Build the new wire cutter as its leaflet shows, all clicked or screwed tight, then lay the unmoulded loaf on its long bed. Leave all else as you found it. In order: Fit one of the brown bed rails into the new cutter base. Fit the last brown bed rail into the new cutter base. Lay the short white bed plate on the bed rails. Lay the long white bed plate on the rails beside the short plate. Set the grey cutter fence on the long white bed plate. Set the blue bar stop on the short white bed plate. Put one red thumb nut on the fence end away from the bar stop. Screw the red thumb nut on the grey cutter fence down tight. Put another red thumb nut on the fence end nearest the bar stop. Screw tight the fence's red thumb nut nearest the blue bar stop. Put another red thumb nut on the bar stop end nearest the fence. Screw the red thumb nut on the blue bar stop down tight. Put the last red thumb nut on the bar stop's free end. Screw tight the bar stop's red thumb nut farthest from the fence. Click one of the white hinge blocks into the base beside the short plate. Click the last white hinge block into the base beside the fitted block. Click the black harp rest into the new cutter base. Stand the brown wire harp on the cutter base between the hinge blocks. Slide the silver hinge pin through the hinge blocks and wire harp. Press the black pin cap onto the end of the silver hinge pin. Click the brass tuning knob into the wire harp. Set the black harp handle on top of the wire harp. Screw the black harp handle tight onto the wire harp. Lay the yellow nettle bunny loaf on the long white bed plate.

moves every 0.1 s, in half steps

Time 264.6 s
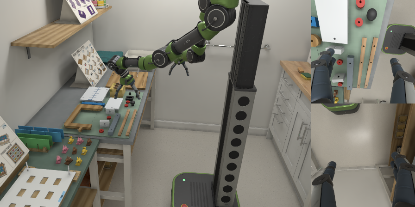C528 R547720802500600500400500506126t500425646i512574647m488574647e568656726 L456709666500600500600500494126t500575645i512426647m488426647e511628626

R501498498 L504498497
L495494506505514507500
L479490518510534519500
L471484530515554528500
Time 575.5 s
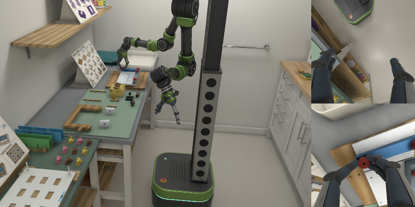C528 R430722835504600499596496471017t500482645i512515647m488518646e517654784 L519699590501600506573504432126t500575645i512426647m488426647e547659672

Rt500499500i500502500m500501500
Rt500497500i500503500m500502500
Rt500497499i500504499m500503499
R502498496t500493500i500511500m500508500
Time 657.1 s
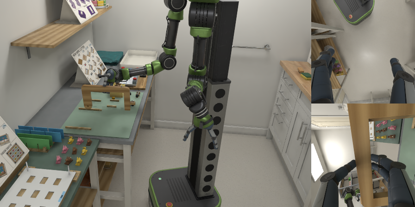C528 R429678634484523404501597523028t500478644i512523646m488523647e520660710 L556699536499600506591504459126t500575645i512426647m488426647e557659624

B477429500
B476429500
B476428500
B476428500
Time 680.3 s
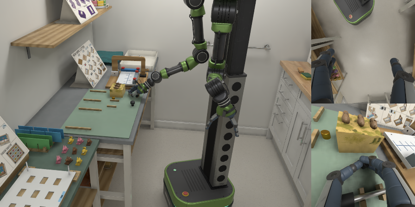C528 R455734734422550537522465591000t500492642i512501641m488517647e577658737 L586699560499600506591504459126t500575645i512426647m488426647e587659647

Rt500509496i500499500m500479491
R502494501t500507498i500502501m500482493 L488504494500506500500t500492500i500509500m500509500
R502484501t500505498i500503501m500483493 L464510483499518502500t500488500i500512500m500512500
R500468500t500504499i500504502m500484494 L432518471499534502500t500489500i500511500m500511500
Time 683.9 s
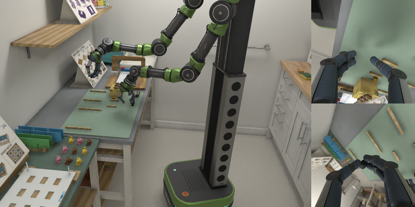C528 R397682686479585452557551564007t500487645i512509645m488515647e505645731 L455723683501598522403506475032t500525645i512476647m488476647e551654641

Rt500505498i500499499m500492497 L534498660507538504500
Rt500503499i500501500m500492497 L542498654507536504500
Rt500502500i500502501m500493498 L546496650507536504500
Rt500501500i500503501m500494498 L549496631507532504500
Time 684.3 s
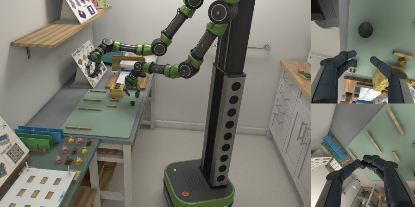C528 R397682686479585452557551564009t500486646i512509645m488514647e505645731 L462723709504597525400505497032t500525645i512476647m488476647e549651649

Rm500495498 L542496605507526504500
Ri500502501 L536498575505518503500
Rm500496499 L527496552504512502500
Rt500502499 L519496532502508501500
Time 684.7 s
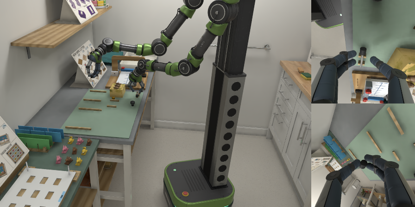C528 R397682686479585452557551564010t500486646i512511646m488514647e505645731 L468723722505596527400503508032t500525645i512476647m488476647e549650654

Ri500501500m500497499 L511498517
hold
hold
hold
Rt500503499i500499500m500495498
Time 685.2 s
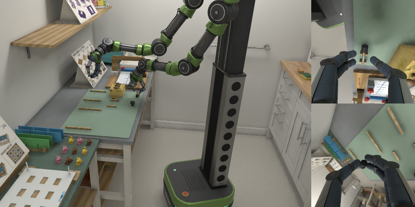C528 R397682686479585452557551564011t500486646i512512646m488515647e505645731 L468723724506596527400503509032t500525645i512476647m488476647e549650655

hold
Rt500504498
R505498498 L503498495
R506496497t500503499
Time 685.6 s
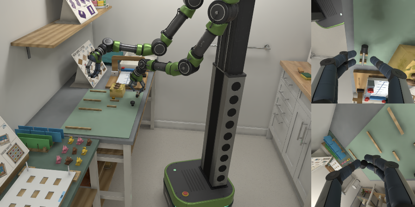C528 R397682686479585452557551564010t500486645i512511646m488515647e505645731 L468723724506596527400503509032t500525645i512476647m488476647e549650655

Rt500504499i500499499m500493498 L503498495
Rt500506498i500497498m500492497
Ri500497499
Rt500505498
hold
Ri500501500m500493498 L503502499
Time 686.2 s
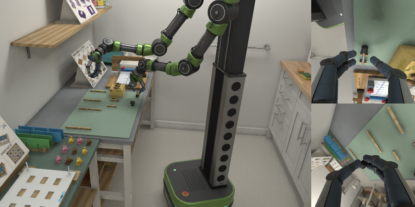C528 R397681686479585452557551564007t500487645i512508645m488515647e506646731 L468723723506596527400503509032t500525645i512476647m488476647e550650655

Rt500504499 L503518499
Rt500503499m500494498 L501534498
L501544498
L501544498
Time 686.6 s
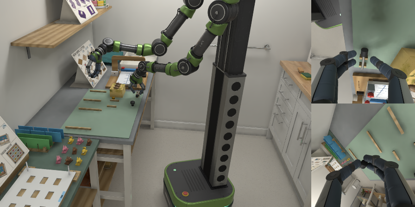C528 R397681686479585452557551564008t500487645i512509645m488515647e506646731 L468728723506596527400503509032t500525645i512476647m488476647e548649656

Rm500493498 L502536501
L503526499502500501500
Rm500492497 L503514499
hold
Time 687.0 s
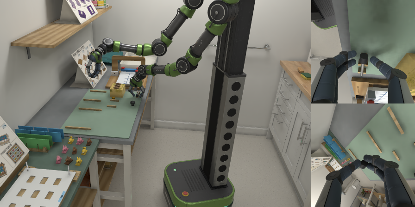C528 R397681686479585452557551564008t500487645i512509645m488515647e506646731 L468733724506596527400503509032t500525645i512476647m488476647e547648657

hold
Lt500496500i500504500m500504500
Rt500505498 L503498499i500505500m500505500
Ri500499500 Lt500495500i500505500m500505500
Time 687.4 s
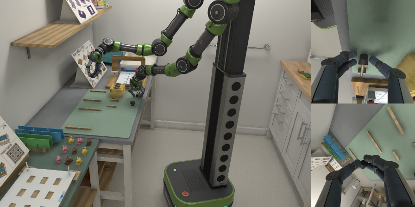C528 R397681686479585452557551564008t500486645i512509645m488514647e506646731 L468733724506596527400503509027t500523645i512479647m488479647e547648657

Lt500495500i500505500m500505500
Rt500506498m500492497 Lt500496500i500505500m500505500
Lt500495500i500505500m500505500
Rt500505498 Lt500495500i500505500m500505500
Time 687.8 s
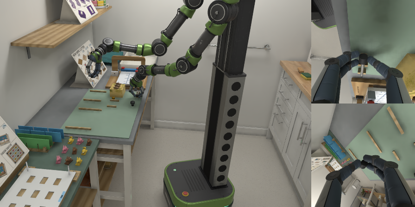C528 R397681686479585452557551564007t500487645i512509645m488514647e506646731 L468733724505596527400503509017t500518646i512484647m488484647e547648657

Rt500504499m500493498 Lt500499500i500501500m500501500
Lt500494497i500505498m500505498
Ri500501500 Lt500488495i500510496m500510496
Rt500503499m500493498 Lt500484493i500513495m500512495
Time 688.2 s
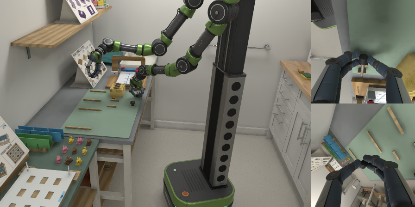C528 R397681686479585452557551564008t500487645i512509645m488515647e506646731 L468733724506596527400503509014t500517645i512485647m488485647e547648657

Rt500502499i500502501m500494498
Li500513495m500512495
Ri500502501m500495498
Ri500501500
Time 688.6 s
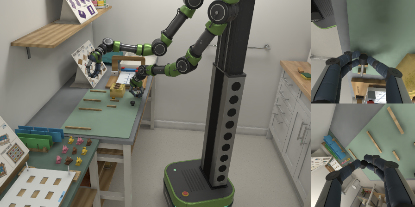C528 R397681686479585452557551564009t500486645i512511646m488514647e506646731 L468733724505596527400503509014t500516645i512485647m488485646e547648657

Rm500494498
Rt500504499i500499500m500493498
Rt500506498i500498499m500492497 L503492499
L504482497
Rt500505498 L503468495
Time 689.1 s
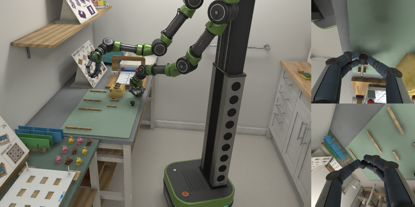C528 R397681686479585452557551564008t500487645i512510645m488514647e506646731 L468732724505596527400503509014t500516645i512485647m488485646e547648657

Rt500504499m500493498 L501454489500498500500
L492450467500496500500
L483456433499492502500
Rt500503499i500501501m500494498 L476464399501488503500
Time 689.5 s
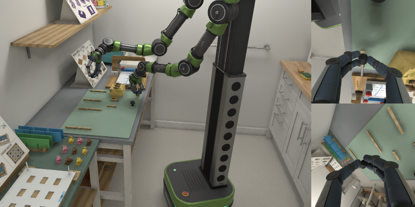C528 R397681686479585452557551564008t500487645i512509645m488514647e506646731 L467725719505596527400503507014t500516645i512485647m488485646e550651653

Rt500502499 L470468381500484504500
Ri500502501m500495498 L469470373500484504500
Rt500501499 L470470372498484504500
R503498499m500496499 L470470372498484504500
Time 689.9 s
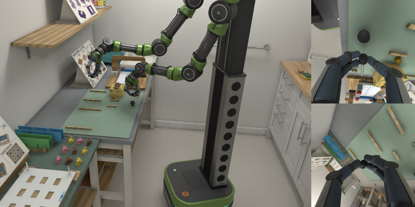C528 R397681686479585452557551564010t500486645i512511646m488514647e506646731 L461720699500596528400501498014t500516645i512485647m488485646e554655643

Rt500503499m500495498 L469468373500484504500
Rt500506498i500498499m500493497 L469470373499484506500
Rt500508498i500496499m500491497 L469470373499484506500
Rt500508497 L467470372497484505500
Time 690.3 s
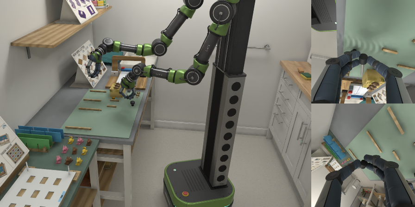C528 R397681686479585452557551564008t500487645i512510645m488514647e506645731 L455715678495596527401498488014t500516645i512485647m488485646e557656637

L467468372498484504500
Rt500504498i500501500m500492497 L470470372498484504500
Rt500502499m500493497 L469470373500484504500
Rt500501500i500503501m500494498 L471472379500484504500
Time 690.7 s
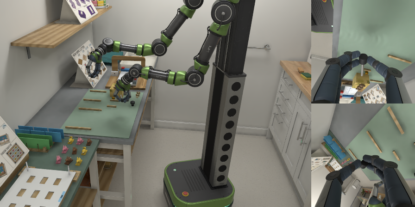C528 R397681686479585452557551564007t500487645i512508645m488514647e506645731 L448710656490596526402496479014t500516645i512485647m488485646e557657632

L471472390498486504500
Rt500505499i500501500m500493498 L479478410498488504500
Ri500499500 L485482434498492504500
Rt500504499i500499500m500494498 L493488458
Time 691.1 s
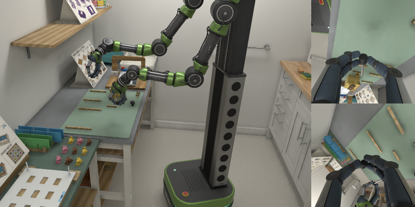C528 R397681686479585452557551564008t500487645i512510646m488514647e506646731 L444707640486596525404494472014t500516645i512485647m488485646e555656629

Rt500502499i500501500m500494498
Rm500495498 L499496493
Rt500501499i500502500 L501498498500498500500
Rm500496499
